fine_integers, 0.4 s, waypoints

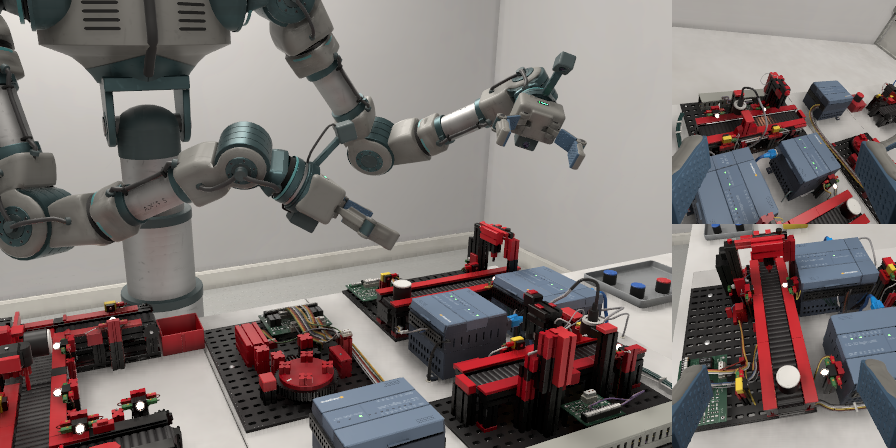R 344 257 155, 14 84 -53, 99 -16 0, 96. L 397 483 258, 76 -58 -29, -51 -81 29, 96. Camera 1045 -137 417, -87 40 -30, 42 91 0
34400,25729,15544,-17531,-14966,-9788,9593,39691,48296,25816,21268,-3681,14217,9600

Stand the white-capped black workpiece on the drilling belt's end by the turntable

done
